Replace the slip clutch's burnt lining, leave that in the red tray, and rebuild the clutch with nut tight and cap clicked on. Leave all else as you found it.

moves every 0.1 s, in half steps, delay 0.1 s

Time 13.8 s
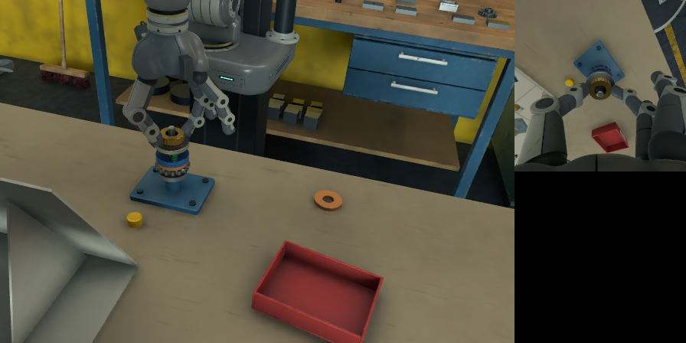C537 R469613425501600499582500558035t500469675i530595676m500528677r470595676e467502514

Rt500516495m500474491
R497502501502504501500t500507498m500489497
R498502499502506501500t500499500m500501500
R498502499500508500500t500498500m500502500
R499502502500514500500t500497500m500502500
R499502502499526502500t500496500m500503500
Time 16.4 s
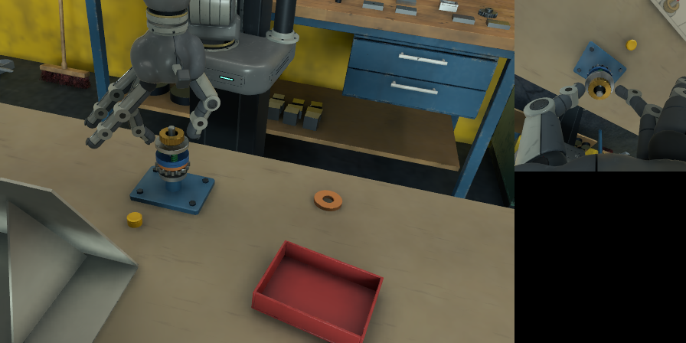C537 R469613424500600501401500488053t500461675i530625657m500537678r470625657e476502513

R500500500500598500500
R500500500500600500500
R501502498500600500500
R500500500500600500500
R498500499499598502500
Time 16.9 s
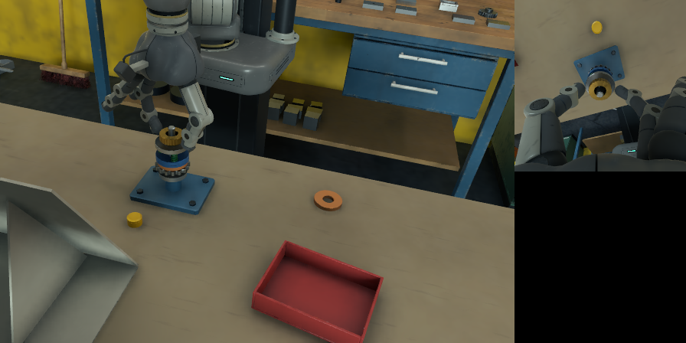C537 R468613424501600500433500574053t500461675i530625657m500537678r470625657e479502513

R500500500499590502500
R502498501500578500500
R500498500500550500500
R500500500500518500500
hold
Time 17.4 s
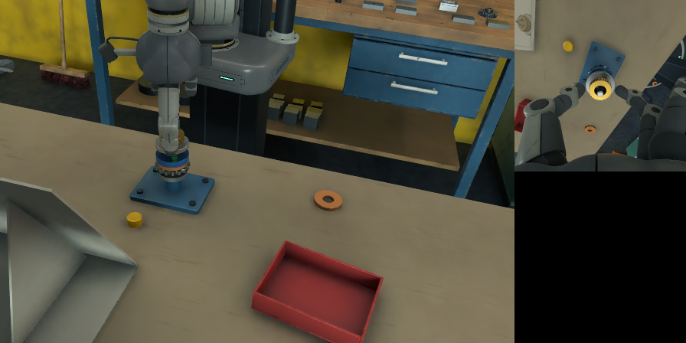C537 R468613424500600500494500600053t500461675i530625657m500537678r470625657e480502513

R499500502
hold
hold
Rt500506500m500494500
Rt500500501m500499500
Rt500507499i500498501m500488498r500497503
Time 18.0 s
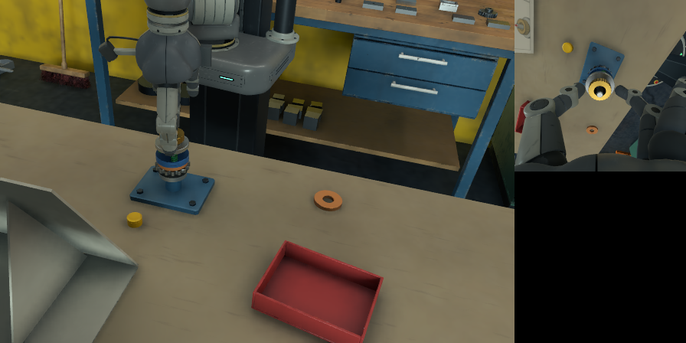C537 R468613424500600500494500600049t500463675i530625657m500535678r470625657e480502514

Rt500502500i500500499m500497500r500500501
Rt500505500i500501499m500496500
Rt500504501m500502501r500501499
hold
R500500500500496500500t500505499i500499501m500492498r500501499
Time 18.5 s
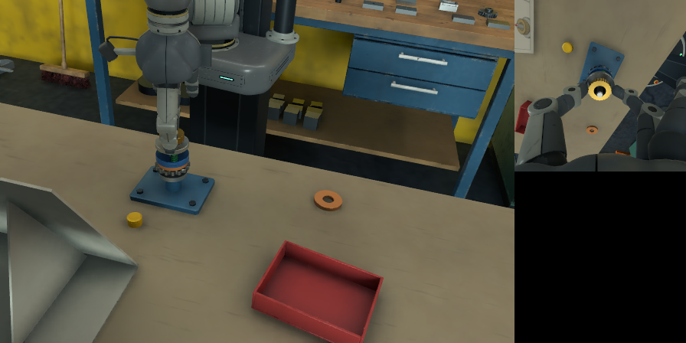C537 R468613424500600500494500600040t500467676i530625656m500531678r470623659e480502514

R500500500500476500500t500516495i500494505m500474492r500498501
R497500501500450500500t500526490i500493506m500460483r500495504
R498500499500426500500t500526490i500493506m500461483r500492506
R500500500500408500500t500525491i500492506m500464485r500494505
R500500500500402500500t500523492i500492506m500466486r500496503
